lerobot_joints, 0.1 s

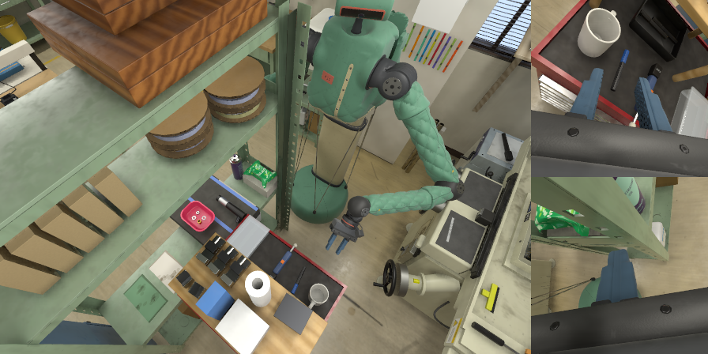R joints -40 18 33 134 -117 74 -21, 366 -450 72, 52 38 -76, 27 -92 -28, 0. L joints 14 53 -20 122 25 -67 -112, 745 397 222, 76 3 -65, 31 -89 33, 38. Torso joints 934. Camera 1167 417 1355, -40 -35 -85, -62 79 -3
{"right_j1.pos": -39.8, "right_j2.pos": 18.3, "right_j3.pos": 33.4, "right_j4.pos": 134.4, "right_j5.pos": -116.6, "right_j6.pos": 73.8, "right_j7.pos": -21.0, "right_grip.pos": 0, "left_j1.pos": 13.6, "left_j2.pos": 53.1, "left_j3.pos": -19.8, "left_j4.pos": 122.1, "left_j5.pos": 25.1, "left_j6.pos": -67.4, "left_j7.pos": -112.1, "left_grip.pos": 34, "t1.pos": 934.5}

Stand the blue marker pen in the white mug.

{"right_j1.pos": -40.8, "right_j2.pos": 16.4, "right_j3.pos": 28.3, "right_j4.pos": 135.5, "right_j5.pos": -117.5, "right_j6.pos": 74.1, "right_j7.pos": -21.6, "right_grip.pos": 0, "left_j1.pos": 18.9, "left_j2.pos": 50.3, "left_j3.pos": -26.6, "left_j4.pos": 116.9, "left_j5.pos": 24.2, "left_j6.pos": -68.9, "left_j7.pos": -119.2, "left_grip.pos": 34, "t1.pos": 934.1}
